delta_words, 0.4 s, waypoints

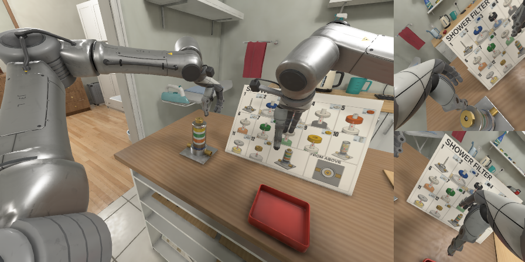R 252 236 408, 0 100 0, 58 0 81, 104, tips 9 -10 133, 25 112 135, 7 113 135, -11 113 131. L 61 217 572, 0 100 0, -71 0 -71, 47, tips 14 -20 134, 25 -84 136, 7 -83 135, -11 -44 71. Head 35 28. Camera 1281, 0 47 88, 100 0 0

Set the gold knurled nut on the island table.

R right 0 tipaway 0 L left 10 up 6 near 5 cw 17 close 13t500494499i500504499m500503499r500500499
